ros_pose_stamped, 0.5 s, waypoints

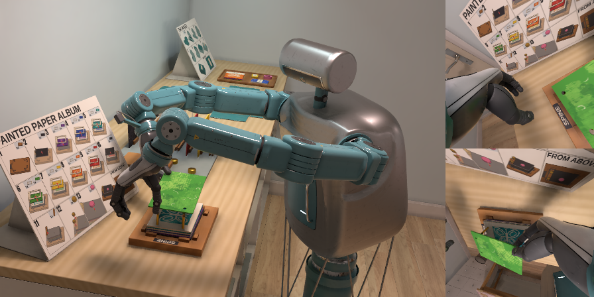R 600 73 124, -35 93 -13, 3 -13 -99, 0, tips 15 42 124, 20 53 125, 1 52 125. L 703 260 120, -19 6 -98, -93 30 20, 50, tips 15 -14 124, 21 -79 125, 4 -79 125. Base. Camera 933 1384 717, -32 -88 -35, -95 31 9
right_pose: {position: {x: 0.5997, y: 0.0733, z: 0.1238}, orientation: {x: -0.742, y: -0.126, z: 0.125, w: 0.647}}
right_gripper: {position: 0.0000}
right_thumb: {thumb_x: 0.0150, thumb_y: 0.0417, thumb_z: 0.1241}
right_index: {index_x: 0.0203, index_y: 0.0534, index_z: 0.1249}
right_middle: {middle_x: 0.0012, middle_y: 0.0520, middle_z: 0.1247}
left_pose: {position: {x: 0.7029, y: 0.2605, z: 0.1204}, orientation: {x: 0.587, y: -0.803, z: -0.083, w: 0.060}}
left_gripper: {position: 0.0501}
left_thumb: {thumb_x: 0.0151, thumb_y: -0.0142, thumb_z: 0.1241}
left_index: {index_x: 0.0210, index_y: -0.0793, index_z: 0.1252}
left_middle: {middle_x: 0.0044, middle_y: -0.0793, middle_z: 0.1251}
base: {forward: 0.0000, left: 0.0000, turn_left: 0.000}

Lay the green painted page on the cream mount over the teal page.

right_pose: {position: {x: 0.5990, y: 0.0692, z: 0.1085}, orientation: {x: -0.728, y: -0.145, z: 0.103, w: 0.662}}
right_thumb: {thumb_x: 0.0182, thumb_y: 0.0778, thumb_z: 0.1031}
right_index: {index_x: 0.0193, index_y: 0.0284, index_z: 0.1110}
right_middle: {middle_x: 0.0054, middle_y: 0.0388, middle_z: 0.1175}
left_pose: {position: {x: 0.7024, y: 0.2604, z: 0.1207}, orientation: {x: 0.587, y: -0.803, z: -0.083, w: 0.060}}
left_thumb: {thumb_x: 0.0153, thumb_y: -0.0140, thumb_z: 0.1240}
left_index: {index_x: 0.0210, index_y: -0.0794, index_z: 0.1251}
left_middle: {middle_x: 0.0044, middle_y: -0.0789, middle_z: 0.1251}
base: {forward: 0.0002, left: 0.0003, turn_left: 0.000}
